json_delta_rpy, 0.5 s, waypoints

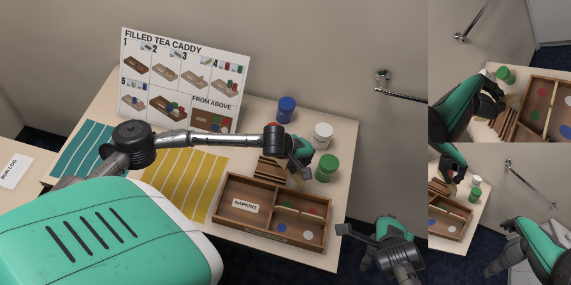R 429 -343 196, 0 0 -100, 100 0 0, 96, tips 15 -12 123, 21 106 124, 4 106 125, -13 107 122, -28 104 102. L 573 -103 126, -3 1 -100, -91 42 3, 1, tips 15 -37 124, 23 -53 125, 6 -53 125, -10 -42 58, -22 -41 52. Base. Camera -27 -194 1072, 49 29 -82, 51 -86 0

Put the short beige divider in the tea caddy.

{"left": {"position": {"x": -65.3, "y": -46.8, "z": -1.0}, "rotation": {"roll": -0.9, "pitch": -1.0, "yaw": -35.3}, "grip": 0.00, "thumb": {"thumb_x": 0.6, "thumb_y": -5.9, "thumb_z": -1.8}, "index": {"index_x": -0.7, "index_y": 3.1, "index_z": -1.1}, "middle": {"middle_x": 0.5, "middle_y": 2.8, "middle_z": -1.4}, "ring": {"ring_x": -0.1, "ring_y": -0.2, "ring_z": -0.2}, "little": {"little_x": 0.3, "little_y": 0.0, "little_z": -0.1}}}
